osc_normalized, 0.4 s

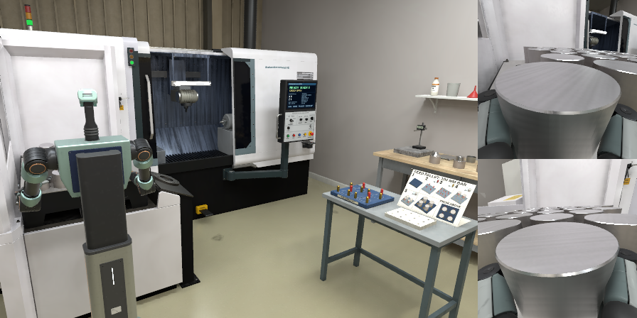R 769 -238 265, 90 41 15, 40 -91 8, 77, tips 0 -50 144, 12 45 146, -12 45 146. L 779 227 263, 88 -46 15, -45 -89 -7, 77, tips 0 50 145, 12 -44 146, -12 -45 146. Base. Camera -1604 226 926, 81 -52 -25, -54 -84 2

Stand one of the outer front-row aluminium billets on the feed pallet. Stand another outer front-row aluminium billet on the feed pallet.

[-0.074, 0.006, 0.203, 0.007, 0.002, 0.003, 0.01, 0.000, 0.000, 0.000, 0.000, 0.000, 0.000, 0.000, 0.000, 0.000, -0.089, -0.005, 0.214, 0.000, 0.000, 0.000, 0.01, 0.000, 0.000, 0.000, 0.000, 0.000, 0.000, 0.000, 0.000, 0.000, 0.002, 0.000, -0.001]
